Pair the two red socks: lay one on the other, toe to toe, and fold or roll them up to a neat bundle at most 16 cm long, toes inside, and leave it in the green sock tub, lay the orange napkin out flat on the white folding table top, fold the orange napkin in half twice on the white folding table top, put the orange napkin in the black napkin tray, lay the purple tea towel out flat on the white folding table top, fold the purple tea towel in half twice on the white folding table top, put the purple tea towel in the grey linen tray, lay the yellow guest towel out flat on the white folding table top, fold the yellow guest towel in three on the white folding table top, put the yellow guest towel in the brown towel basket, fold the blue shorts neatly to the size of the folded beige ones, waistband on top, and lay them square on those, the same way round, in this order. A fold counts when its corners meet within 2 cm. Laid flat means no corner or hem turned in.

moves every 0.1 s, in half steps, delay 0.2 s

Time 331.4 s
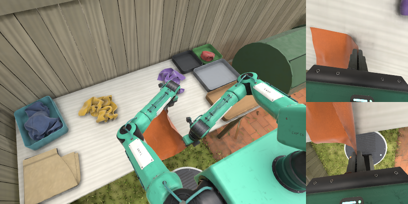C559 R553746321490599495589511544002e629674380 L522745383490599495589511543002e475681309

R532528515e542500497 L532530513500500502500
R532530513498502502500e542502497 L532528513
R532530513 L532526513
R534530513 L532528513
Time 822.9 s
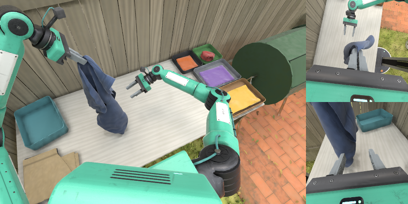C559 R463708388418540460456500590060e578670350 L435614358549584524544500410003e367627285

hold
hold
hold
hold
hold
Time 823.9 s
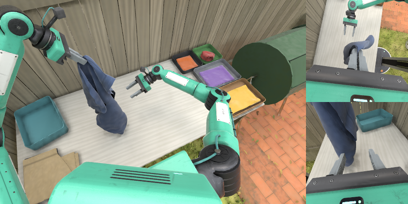C559 R463708388418540460456500590060e578670350 L435614358549584524544500410003e367627285

hold
hold
hold
hold
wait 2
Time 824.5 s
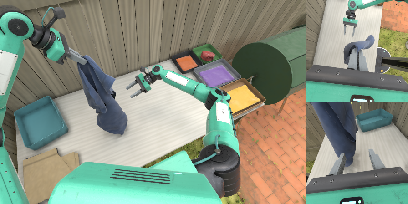C559 R463708388418540460456500590060e578670350 L435614358549584524544500410003e367627285

hold
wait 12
R486506486504502514496
R473512475507504528492e494540480
R467516467509506532500
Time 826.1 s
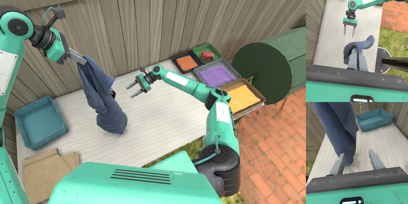C559 R463708388418540460456500590060e578670350 L435614358549584524544500410003e367627285

R467512469511506534496
R469516467509506534500
R469516467509506534496
R469516467509506534500e465580449
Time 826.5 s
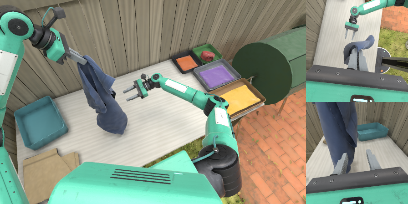C559 R457711383409524465461485591048e577680344 L435614358549584524544500410003e367627285

R471514469509506532500e459580445
R482510480506504520500e469552463
hold
hold
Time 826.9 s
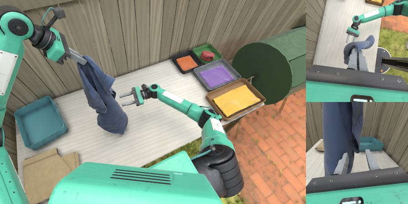C559 R450715377405503469470470591044e572696334 L434615358549584524544500410003e367627285

hold
hold
hold
hold
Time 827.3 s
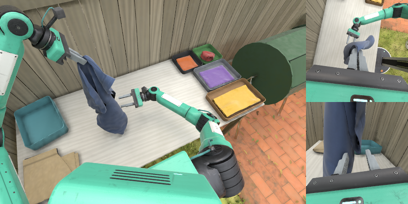C559 R449716376405500470472469591044e571698332 L434614358549584524544500410003e367627285

hold
hold
R484496498500500500496
R466496497500500500495
R454498491
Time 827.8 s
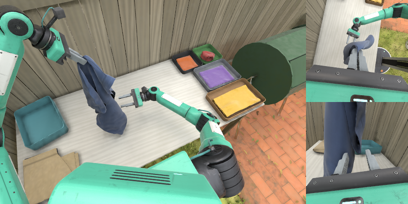C559 R449716376405500470472469591042e571698332 L434614358549584524544500410003e367627285

R450498485
R452496481
R460498483500500500479e468500505
R476498487
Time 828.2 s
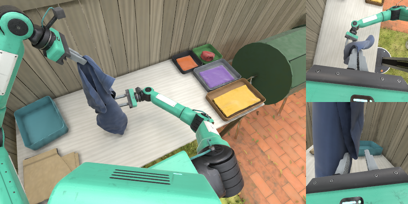C559 R439715375405500470471469591039e564699333 L434615358549584524544500410003e367627285

hold
hold
R502498496502500500493
hold
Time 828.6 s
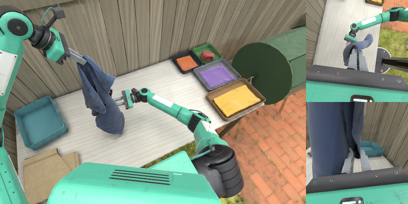C559 R435715373405500470471469591018e561699333 L434614358549584524544500410003e367627285

R500498496500500500500
hold
hold
R500498498500500500497
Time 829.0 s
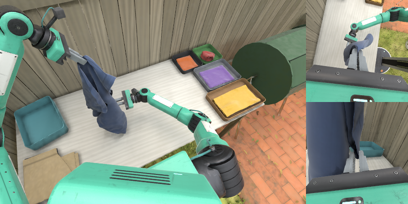C559 R435715373405500470471468590011e561700333 L434614358549584524544500410003e367627285

R500498498500500500497
R500498496
hold
hold
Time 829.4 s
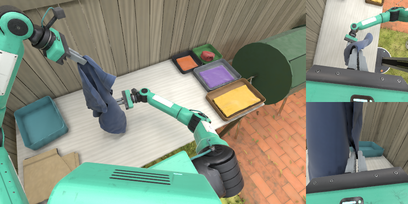C559 R435716373405500470471469591006e561700333 L434614358549584524544500410003e367627285

R502498498500500500495
hold
hold
R500496496
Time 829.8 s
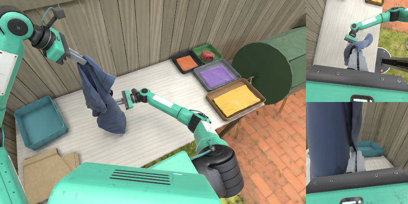C559 R435716373405500470471469591002e561700333 L434614358549584524544500410003e367627285

hold
hold
hold
hold
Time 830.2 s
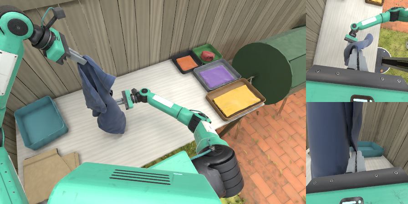C559 R435715373405500470471469591002e561700333 L434614358549584524544500410003e367627285

hold
hold
hold
hold
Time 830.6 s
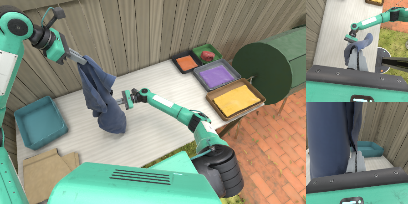C559 R435715373405500470471469591002e561700333 L434614358549584524544500410003e367627285

hold
hold
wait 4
R534498509500500500514 L496496498500498500500
R568496521500500500528 L494498500500494500500
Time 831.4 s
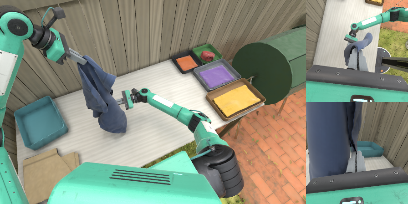C559 R435715373405500470471469591002e561700333 L434614358549584524544500410003e367627285

R587494528e552486501 L494496502500492500500
R584492524498500500504 L496496502502492500500
R562488519488500496500 L494496500502492500500
R538484511476500491504e514496498 L492498500500492500500
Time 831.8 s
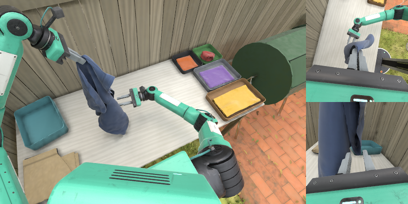C559 R449715377405500470472469591034e569698333 L433614358547584526548500412003e366627284

R526480509468500491500 L490498500500492498500
R526480509468498489504 L492496498500494498500
R526478511468498489500e510490508 L494496498500494500500
R526478509468500489505e506496500 L496496500500494500500
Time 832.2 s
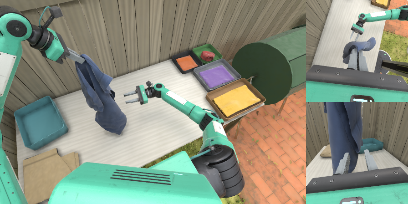C559 R458712381405500470470488595042e575696332 L432615359546584529553500415003e365627284

R528480509468500489500 L496498500502492500500
R528480509468500489504 L494496500502492500500
R526480509468500491500e508492506 L492496500500494500500
R526478509468498491504e504498502 L492496500500494500500
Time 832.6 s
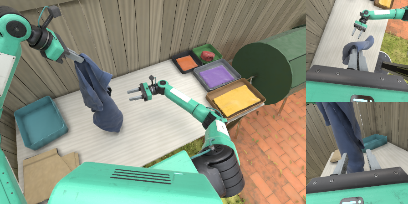C559 R464708383405501470470513595051e579694332 L431615360544584532558500418003e365626283

R526478511468498489500 L494498500500492500500
R524478509468500489500 L494496500502492500500
R518472504468500489500 L494496500502492498500
R510466502468498489500 L492496498500492498500
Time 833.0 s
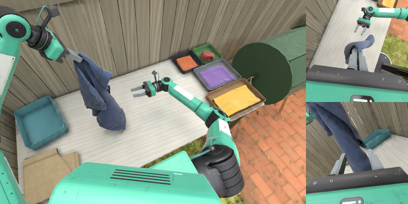C559 R469704386405501469471537588055e582692333 L429615361543584533562500421003e364626283

R506464502468498489500e500488510 L490496498500492500500
R508466502468498489505e498494506 L490496500500492500500
R508466500470498489500 L492498500500492500500
R508462500470500489500 L492498500500492500500
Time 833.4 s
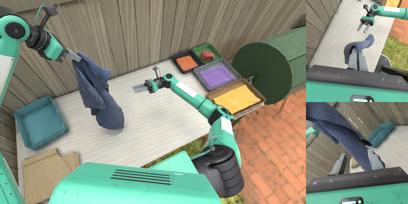C559 R472697387405500468475559576055e585688335 L428614361541584536566500425003e364626282

R506464500468500489500e500490508 L492496500502492500500
R506466500468498489500e494498506 L490496500502492500500
R504466500470498489500 L490498500500492500500
R506464502470498489500 L492498500500492500500
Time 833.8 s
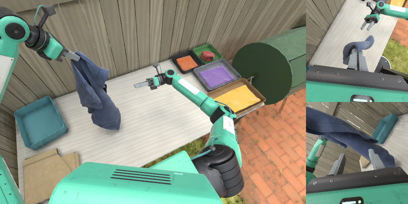C559 R473690388406501467480578560060e587686336 L426614362538584538570500429003e363626281

R506464502468498489500e498490510 L494496502502492500500
R506464502468500489500e492498506 L494496502502492498500
R506464502468500489500 L492496500500490498500
R506464500470498489500 L490496498500492500500
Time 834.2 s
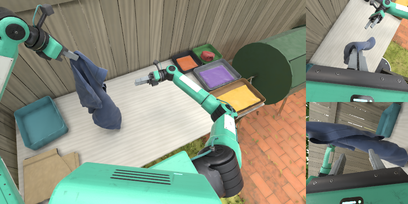C559 R475683389406501466486591540060e588683337 L425615364536584541574500433003e363625281

R502466498468498489500 L492496498500492500500
R498466496466498489500e494492510 L494496498502494500500
R496468494466498489500e490500506 L494496498502494500500
R494468494466500489500e492496508 L494496498500494500500
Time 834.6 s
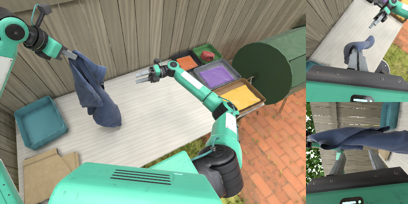C559 R476676390406500465494598517060e589680339 L423615364534584542578500438003e362625281

R496468496466500489500e494488510 L494496498500494500500
R498468498466498487500e492492510 L496498498
R498466498466498487500e488498508 L496498498500496500500
R496466496466498489500 L494496498500494500500
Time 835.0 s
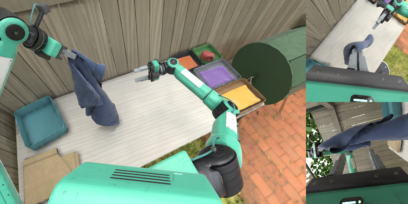C559 R475670390406499465502600491060e589679340 L422614365532584544581500441003e362625280

R496466496466500489500 L494494498502494498500
R496470494466500489500e492494508 L494498498502494498500
R494468494466498487500e486502508 L494498500500494500500
R494468496466498487500 L492498500500494500500
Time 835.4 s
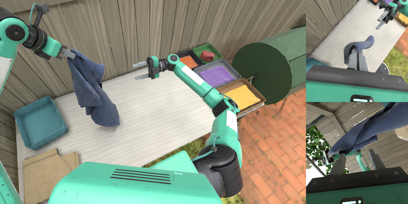C559 R474663390407498464511593466060e588677341 L421614365531584545583500444003e362624280

R494466496466498489500 L494496500500494500500
R496468496466500489500e492492508 L494496498502494500500
R494472494466500489500e486502506 L496496498
R492476492468498489500e488500506 L496496496500498500500
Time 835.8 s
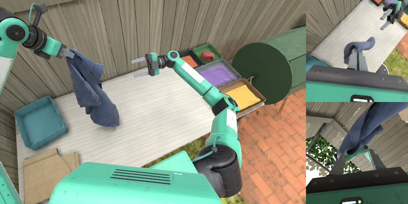C559 R473657389407497463519580444060e588676342 L420614366528584546585500448003e361624280

R490478490468496489500e488494510 L498496496500498500500
R490476492468498489500e486498508 L498498498
R488478492470498489500e482506506 L498498498
R488478490470498489500 L498496496500498500500
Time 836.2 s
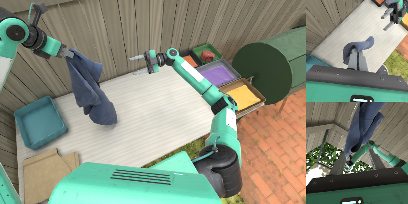C559 R472652389407496463527562426060e587675343 L420614366527584547586500449003e361624280

R490476490468496489500 L498494496
R490476490468498491500e488498508 L498494496502498500500
R490476490468498491500e482508504 L498496496
R490478490470498489500e484504506 L498498496500498500500
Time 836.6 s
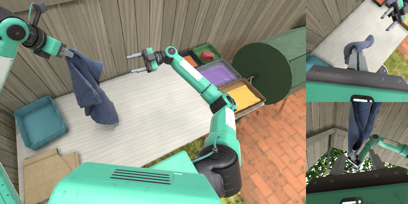C559 R469647387408494462532541415060e585674345 L419614367527584547587500450003e362624280

R490476490470498489500e490492508 L496498496
R490478490468498489500 L498498496500498498500
R490478490468496489500e488496508 L498496496
R490478492470496489500e480506508 L498498496502498500500
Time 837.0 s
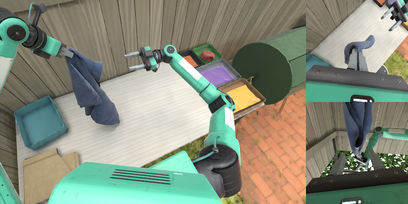C559 R467643386408492462536518408060e584674345 L419614367526584547587500451003e361624280

R492484494482498494500
hold
hold
hold
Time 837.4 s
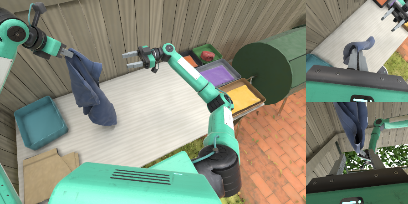C559 R466640385408491462538500408060e582674346 L419615367526584548588500452003e361624279

hold
hold
L498496496
hold
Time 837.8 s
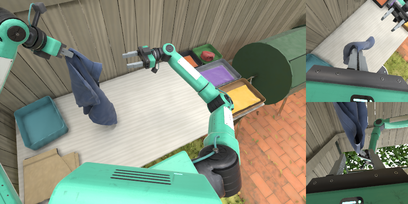C559 R466640385408491462538500408060e582674346 L419615367526584548588500452003e361624279

hold
hold
hold
hold
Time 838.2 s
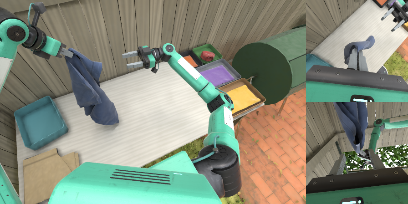C559 R466640385408491462538500408060e582674346 L419615367526584548588500452003e361624279

hold
hold
hold
hold
hold
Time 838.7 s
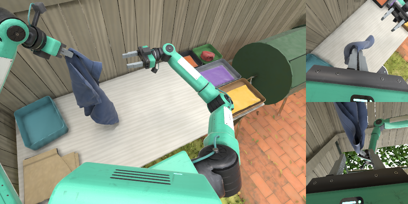C559 R466640385408491462538500408060e582674346 L419615367526584548588500452003e361624279

hold
hold
hold
hold
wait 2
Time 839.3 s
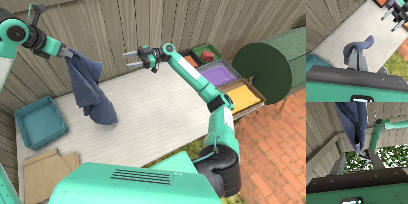C559 R466640385408491462538500408060e582674346 L419615367526584548588500452003e361624279

hold
hold
hold
hold
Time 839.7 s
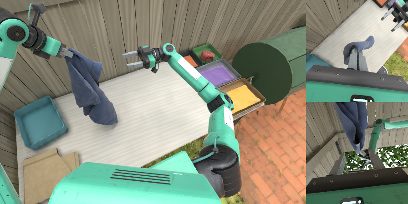C559 R466640385408491462538500408060e582674346 L419615367526584548588500452003e361624279

hold
hold
hold
hold
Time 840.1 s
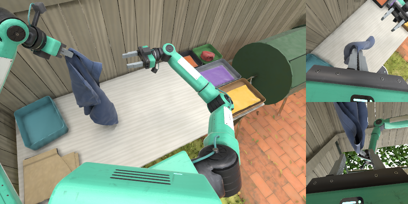C559 R466640385408491462538500408060e582674346 L419615367526584548588500452003e361624279

hold
hold
hold
hold
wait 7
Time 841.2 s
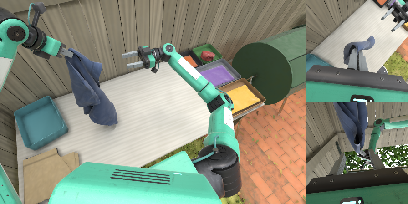C559 R466640385408491462538500408060e582674346 L419615367526584548588500452003e361624279

hold
hold
hold
hold
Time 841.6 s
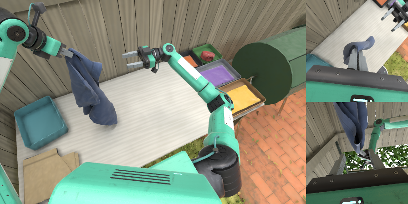C559 R466640385408491462538500408060e582674346 L419615367526584548588500452003e361624279

hold
hold
hold
hold
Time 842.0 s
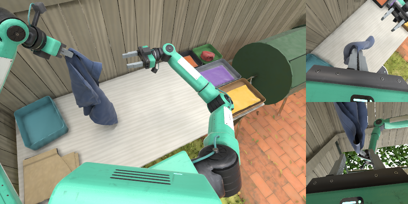C559 R466640385408491462538500408060e582674346 L419615367526584548588500452003e361624279

hold
hold
hold
hold
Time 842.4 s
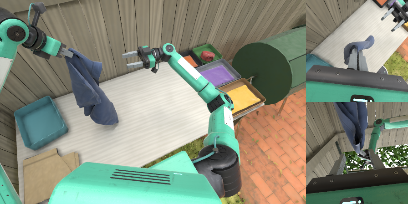C559 R466640385408491462538500408060e582674346 L419615367526584548588500452003e361624279

R478502486496500510503
R457506473492498520496e448556487
R443510467489498524500e428574478
R441506467489498524500e417574472
R435494465492496522500e414560478
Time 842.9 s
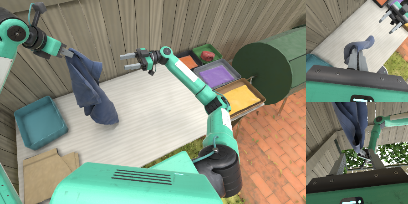C559 R462641383409484462539500408056e578679345 L419614367526584548588500452003e361624279

R431480462494496518496
R435472467496498510500
R445474473498500504494
R456480477
